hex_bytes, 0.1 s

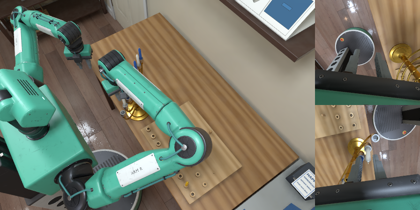R -168 804 481, 0 100 0, -85 0 -52, 24. L -373 864 689, 0 100 0, 100 0 4, 34. Base. Camera 1146, -3 88 48, 100 3 0

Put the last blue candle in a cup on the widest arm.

8207F97618017FE7E5BF7800800800800800800B1A800800800
